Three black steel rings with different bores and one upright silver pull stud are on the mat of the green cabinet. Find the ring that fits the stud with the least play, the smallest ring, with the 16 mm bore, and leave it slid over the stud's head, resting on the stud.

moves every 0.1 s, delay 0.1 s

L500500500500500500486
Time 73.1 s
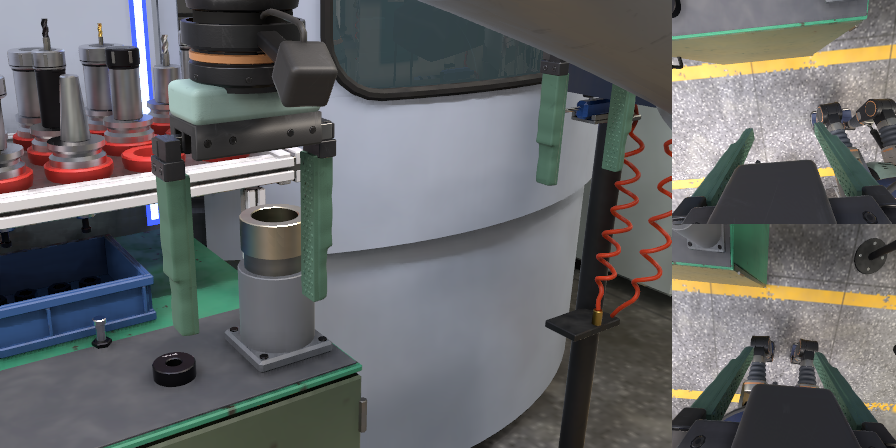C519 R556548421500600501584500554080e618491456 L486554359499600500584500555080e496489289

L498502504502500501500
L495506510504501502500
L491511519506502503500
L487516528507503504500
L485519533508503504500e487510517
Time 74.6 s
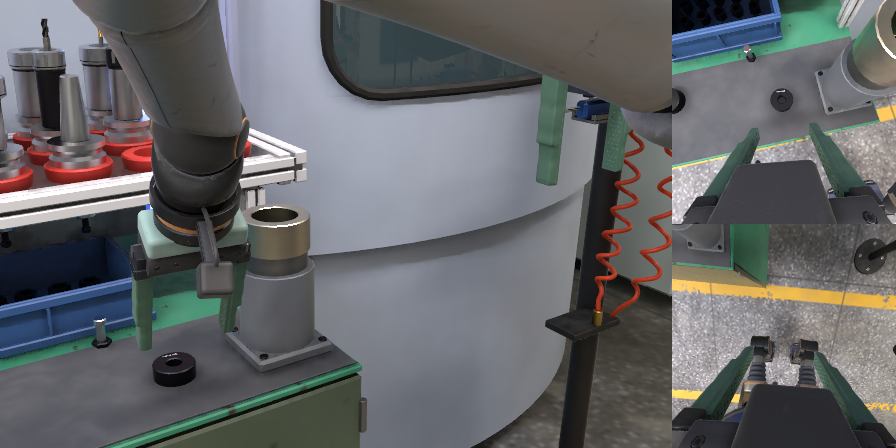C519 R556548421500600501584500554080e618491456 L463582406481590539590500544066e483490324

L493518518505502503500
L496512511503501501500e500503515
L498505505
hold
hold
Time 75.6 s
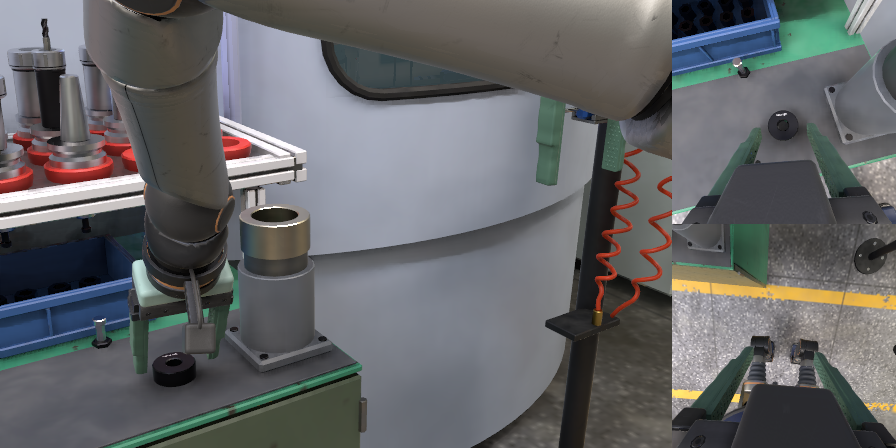C519 R556548421500600501584500554080e618491456 L457595418478586546591500542060e482496339

L497509505500500500460
L498504503500500500460
L499501501500500500460
L500501500500500500460
L500501500500500500490
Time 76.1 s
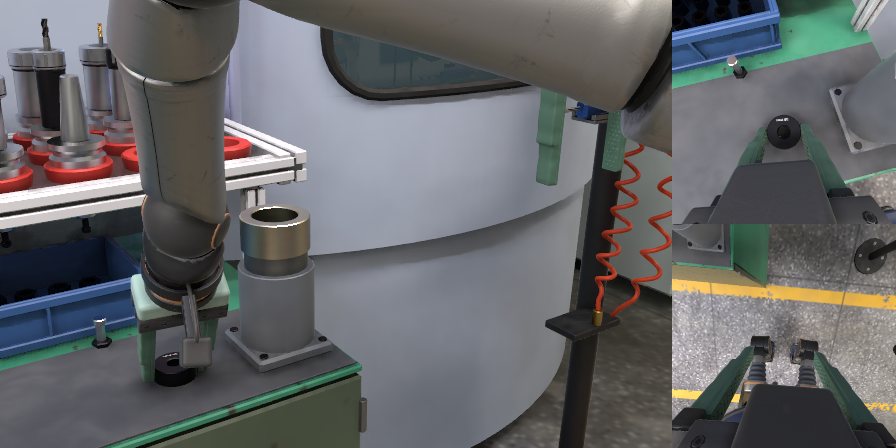C519 R556548421500600501584500554080e618491456 L456599420479586547591500542044e484495347

L500501500500500500490
L500501500500500500490
hold
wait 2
L500496500
L500490501
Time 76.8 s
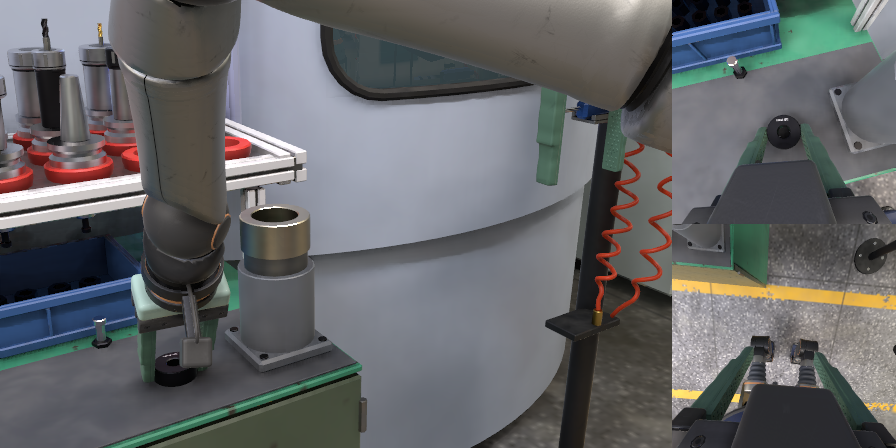C519 R556548421500600501584500554080e618491456 L456599420479586546591500542043e484495347

L497480504
L494474506
L490476509
L489482511
L490490509
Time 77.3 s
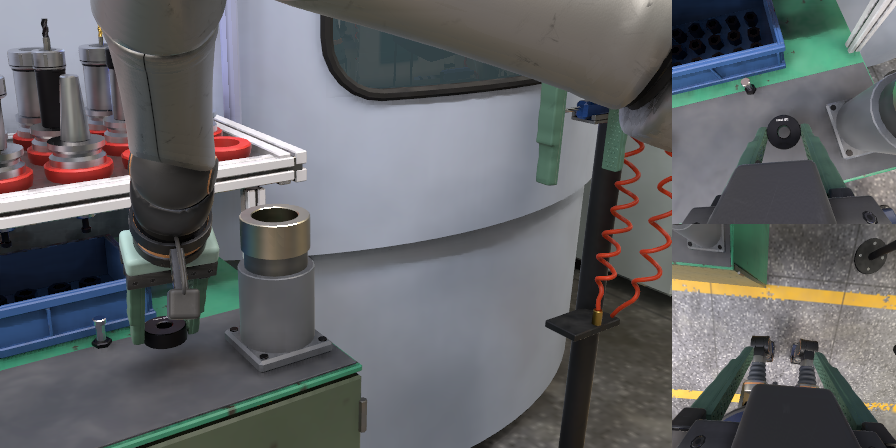C519 R556548421500600501584500554080e618491456 L453589423479586546591500541043e483493343

L493495506501500501500
L496497503
hold
L500499501
hold
hold
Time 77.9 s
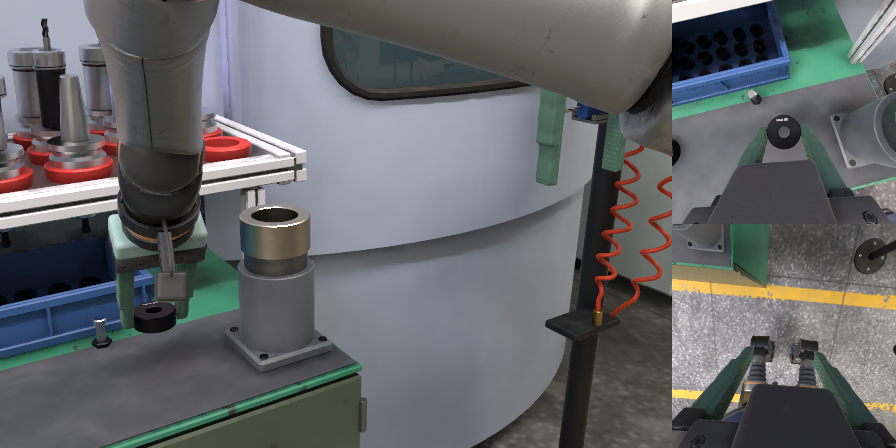C519 R556548421500600501584500554080e618491456 L451587425479586547591500541043e483494343

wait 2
R500502500 L500499500
R500505500e500505500 Le500502498
R500508500e500508500 Le501504496
R500510500e500510500 Le501505495
R500511500e500511500 L500498500e501506495
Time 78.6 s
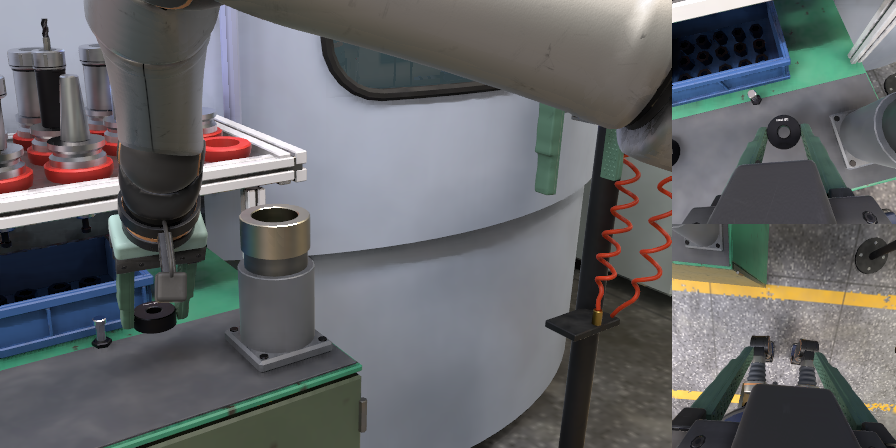C519 R556551421500600501584500554080e618493456 L451587425478586547591500541043e483495342

R500513500e500514500 L500498500e501507494
R500515500e500516500 Le501509493
R500517500e500517500 Le501510493
R500519499e500519500 Le501512493
R500519500e500520500 Le502512493
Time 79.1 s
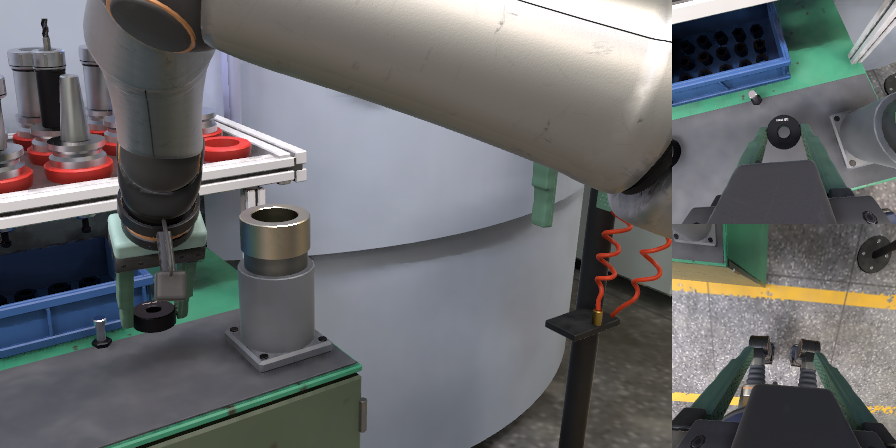C519 R556559421500600501584500554080e618501456 L451587425479586547591500541043e483500339

R500521500e500521500 L500499501e502513493
R500521500e500521500 Le502514494
R500521500e500521500 Le502514494
R501522500e500522500 Le502514494
R500521500e500521500 L499499500e502514495
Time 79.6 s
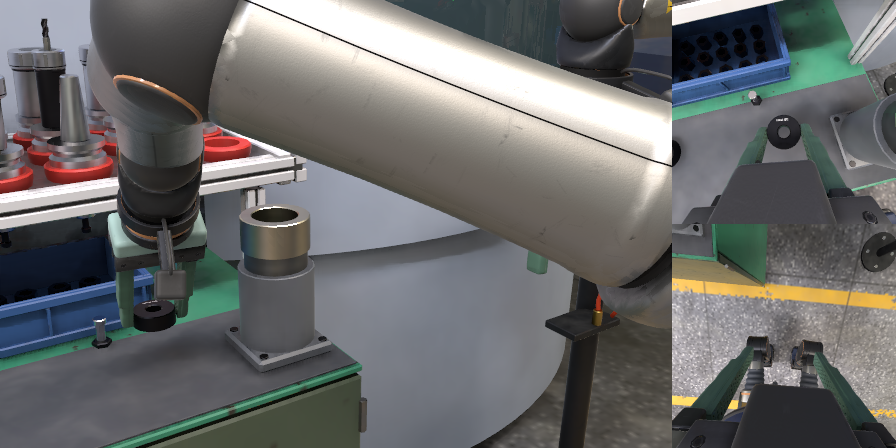C519 R556571421500600501584500554080e618512456 L451586425479586547591500541043e485507336

R500521500e500521500 Le502514495
R500521500e500521500 Le502514496
R500520500e500520500 Le502514496
R500518500e500519500 Le502514497
R500516500e500517500 Le502513497
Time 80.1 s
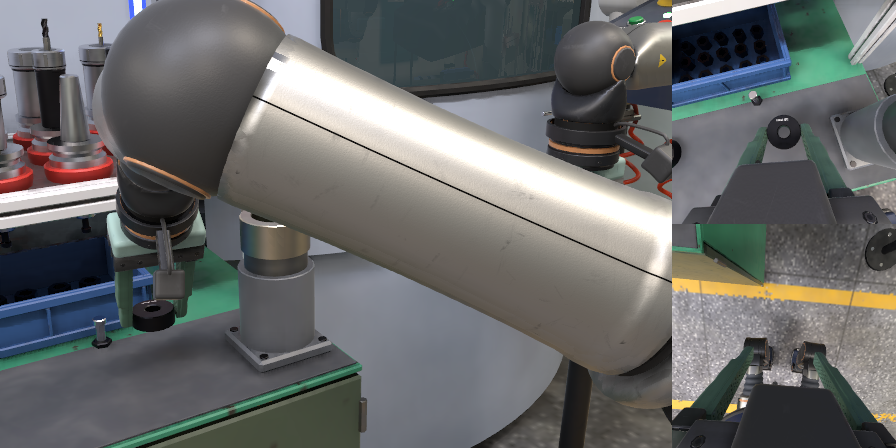C519 R556583421500600501584500554080e618524456 L451586425479586547591500541043e486515333

R500514499e500515500 L499500500e502512498
R500512500e500513500 Le502510499
R500511500e500511500 L500500501e502508500
R501509500e500508500 Le501506500
R501507500e500506500
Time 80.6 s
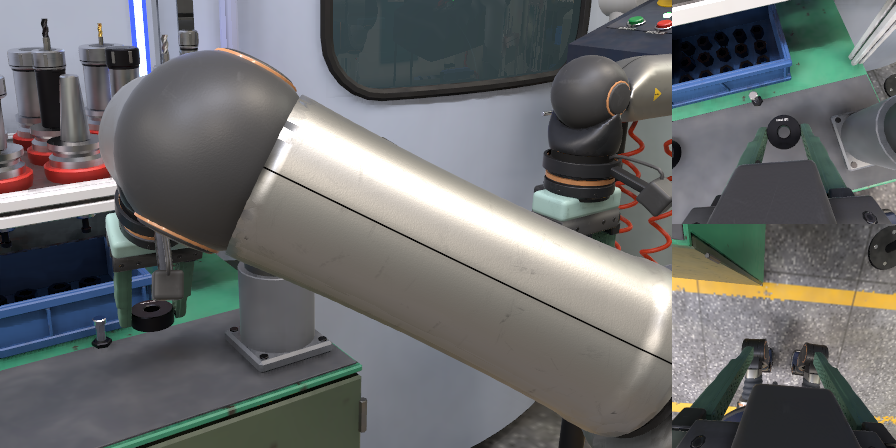C519 R556589421500600501584500554080e618532456 L451587425479586547591500541043e487521332

R500504500
hold
hold
hold
L497501504498500503500
L493502510496500506500
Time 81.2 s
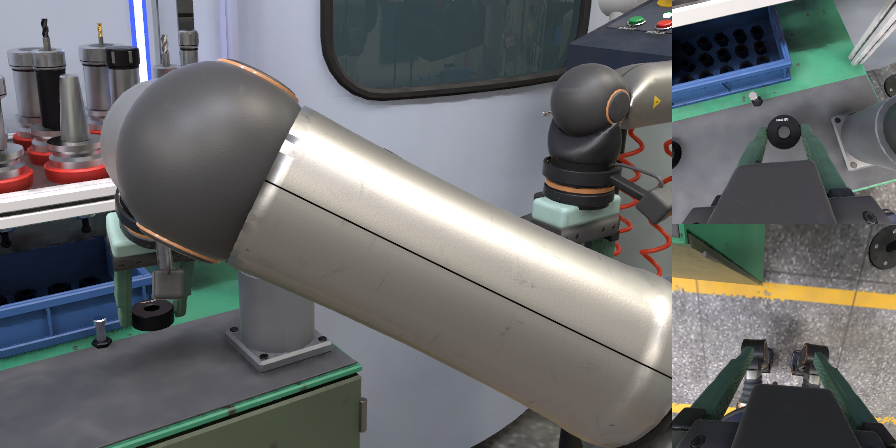C519 R556591421500600501584500554080e618533456 L451587425479586547591500541043e487522332

L487503519495500508500
L482504525494500509500
L481504526494500510500
L484503522494500510500
L490501516495500509500e504510524
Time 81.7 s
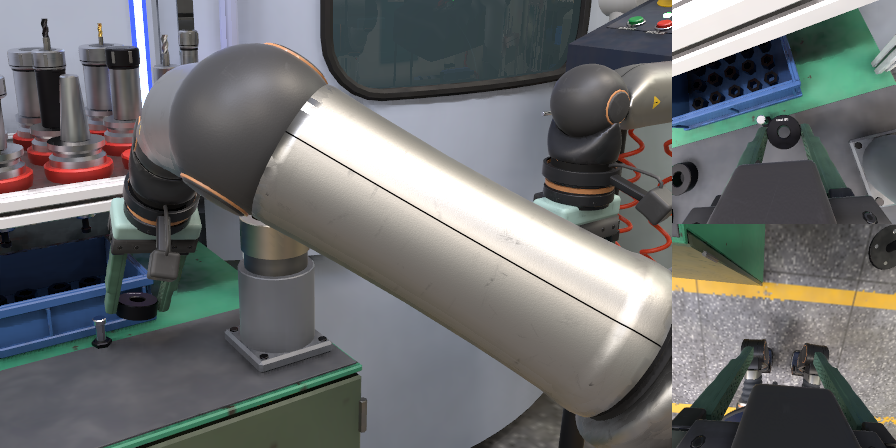C519 R556591421500600501584500554080e618533456 L443588435467586538590517540043e490522348

L494501511496500508500e499513513
L496500504e497509505
hold
hold
hold
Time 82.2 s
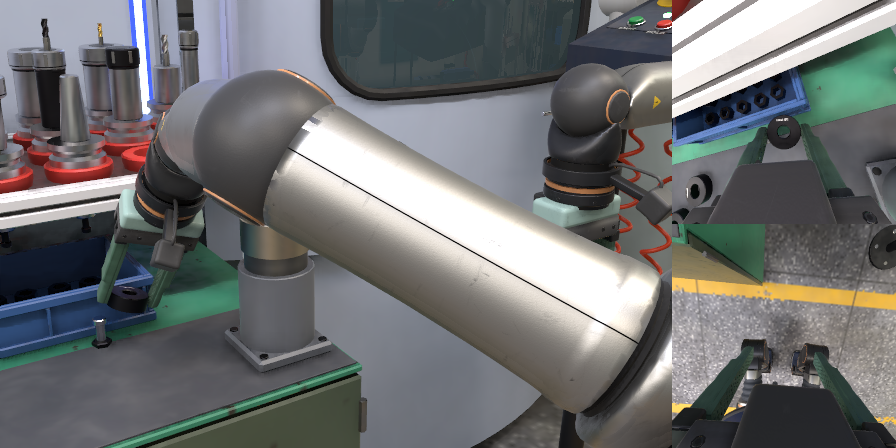C519 R556591421500600501584500554080e618533456 L440589440458584533587529539043e490526356

L497500497
L493501495
R500500500 L490502493
L490502492
L491502492
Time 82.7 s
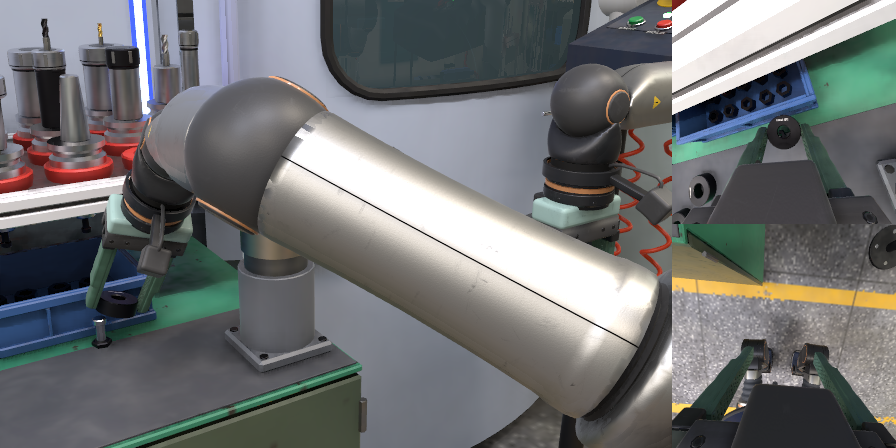C519 R556591421500600501584500554080e618533456 L437590438458584533587529539043e489527354

L492502494
L493501496
L495500497
L497500498503500496500
L498501499506499491500
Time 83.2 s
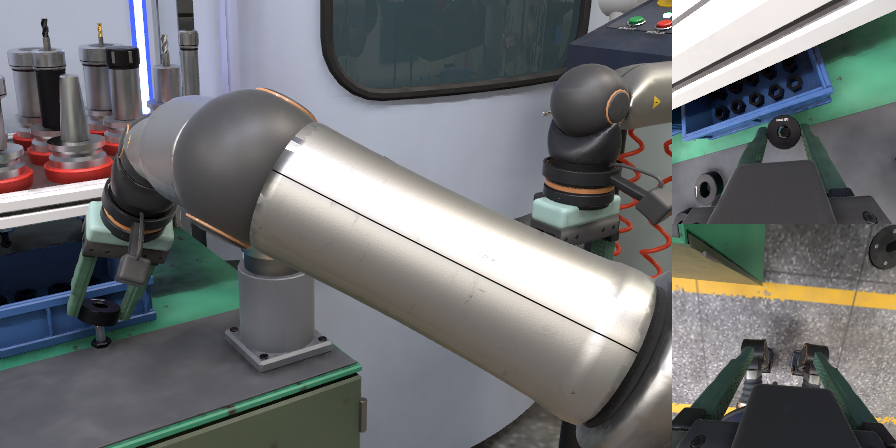C519 R556591421500600501584500554080e618534456 L433590435458585533588528539043e488528352

L498501498508499488500
L499501499508500489500
L499502499507500490500
L500502500506500491500
L500501500
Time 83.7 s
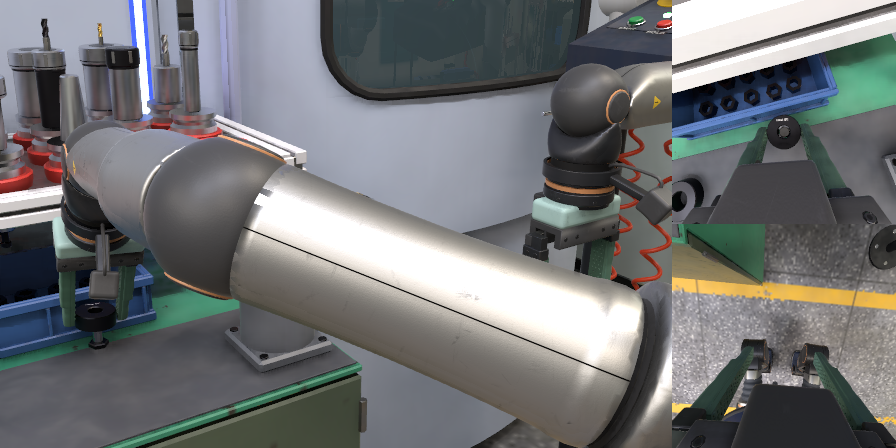C519 R556591421500600501584500554080e618534456 L433592435476586545591504542043e485534348

hold
L500499500500500500500
hold
hold
hold
L500504500
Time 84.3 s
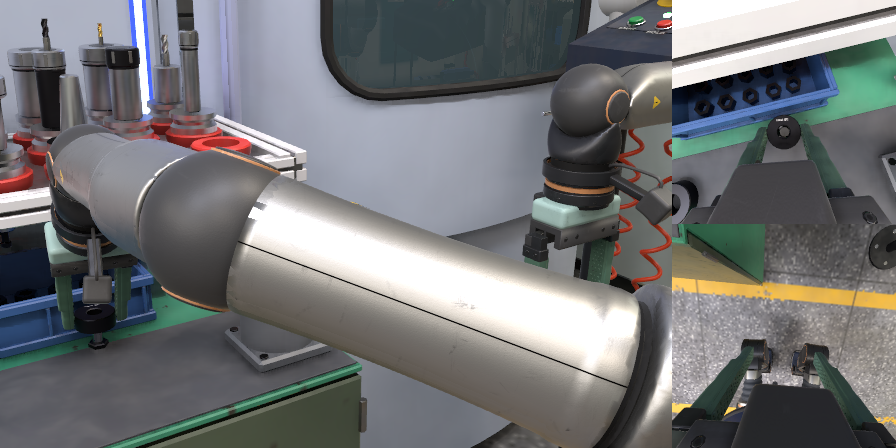C519 R556591421500600501584500554080e618534456 L433592435478586546591501542043e484536347

L500508500
L500510499
L501509499
L500506500
L500504500
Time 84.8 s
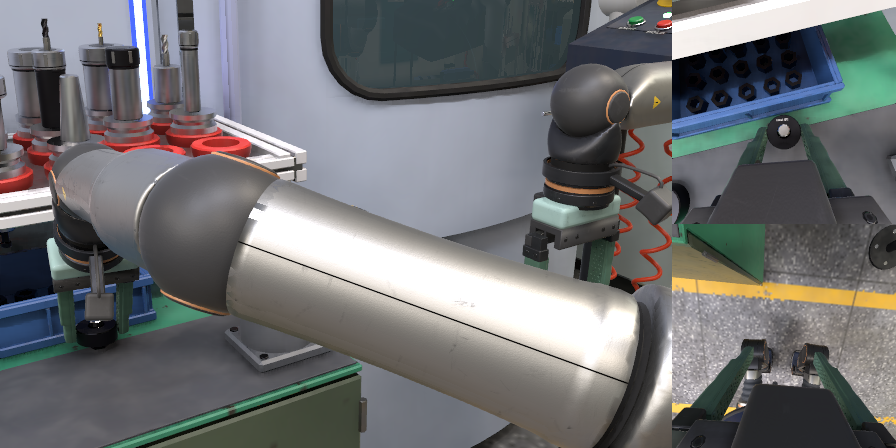C519 R556591421500600501584500554080e618534456 L433596434478586546591501542043e484536348

hold
hold
hold
L500500500500500500515
L500500500500500500512
hold
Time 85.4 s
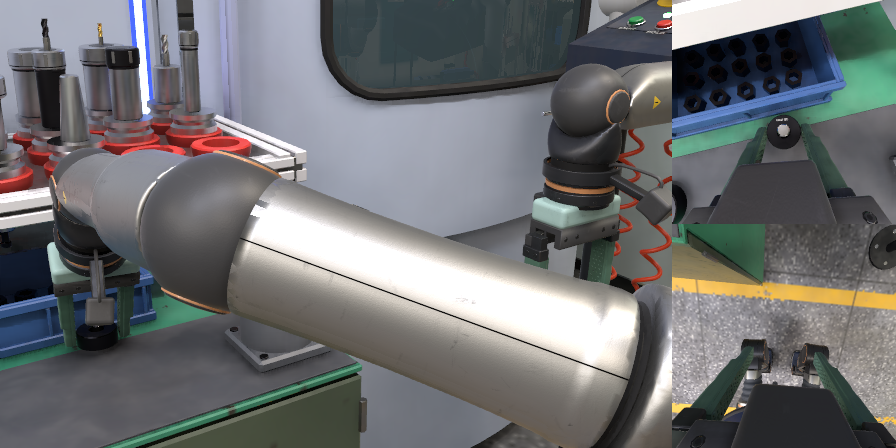C519 R556591421500600501584500554080e618534456 L433597435478586547591500542049e484536348

hold
L501498498500500500524
L502493496
L503485492
L505476488
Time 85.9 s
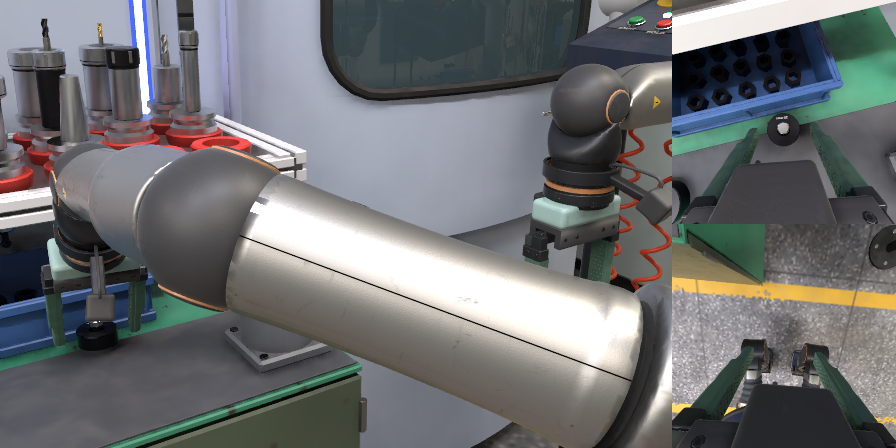C519 R556591421500600501584500554080e618534456 L433595433478586547591501542072e484535347

L507469484
L508466482
L508467483
L507472485
L505480489
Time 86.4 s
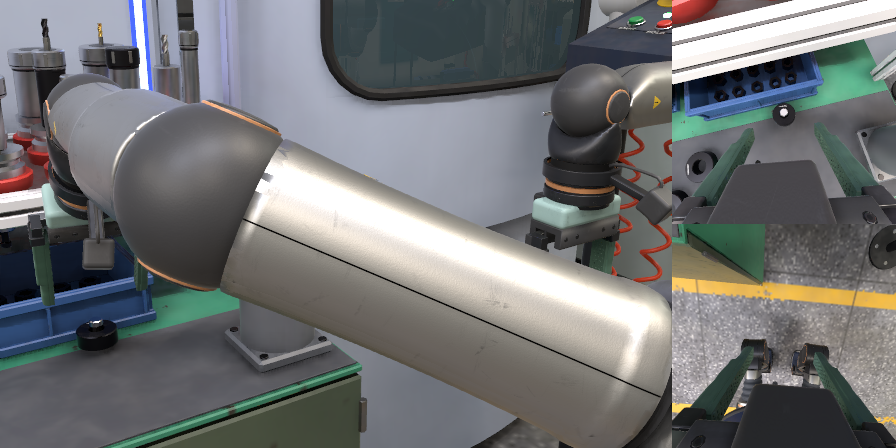C519 R556591421500600501584500554080e618534456 L437578425478585547591501542079e485527336

L503487493
L502494496
hold
hold
hold
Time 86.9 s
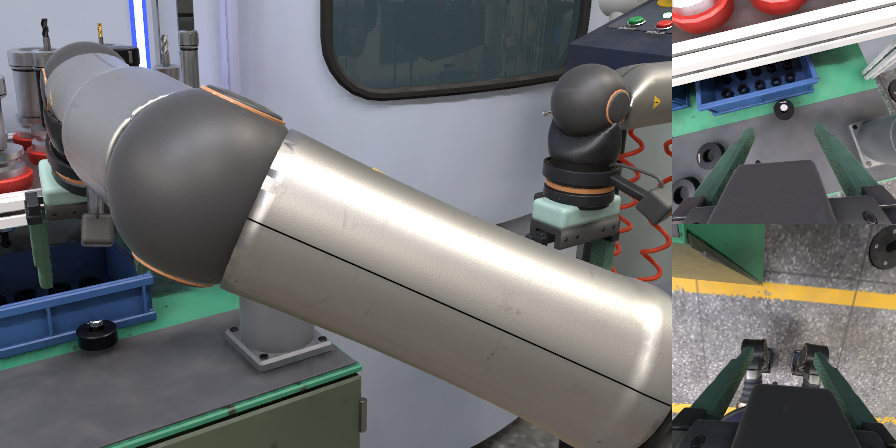C519 R556591421500600501584500554080e618534456 L439574422478586547591500542079e486525332

hold
hold
hold
hold
hold
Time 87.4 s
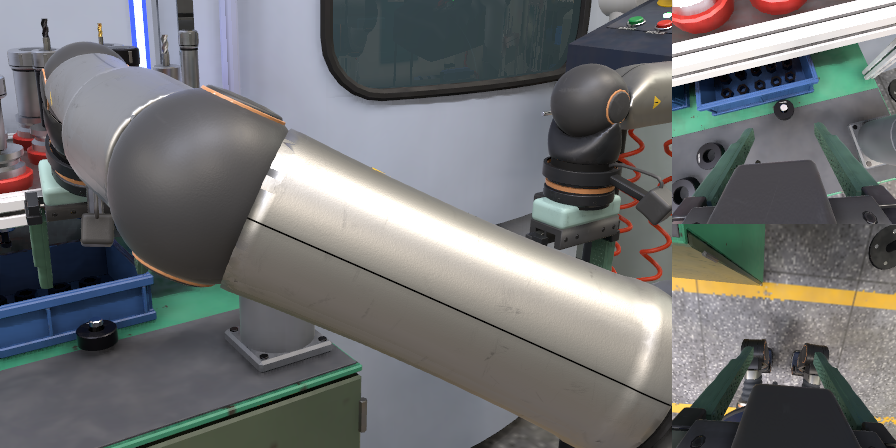C519 R556591421500600501584500554080e618534456 L439574422478586547591500542079e486525332

hold
